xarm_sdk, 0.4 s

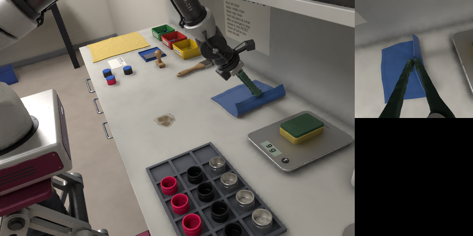R 742 41 51, 57 5 -82, 3 -100 -5, 0. Camera 264 -644 541, 23 79 -56, 91 -38 -16
arm.set_servo_cartesian([741.7, 41.3, 51.1, -176.8, -34.8, -0.4])
arm.set_gripper_position(0)

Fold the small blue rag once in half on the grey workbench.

arm.set_servo_cartesian([741.7, 106.0, 45.9, -180.5, -34.6, 1.5])
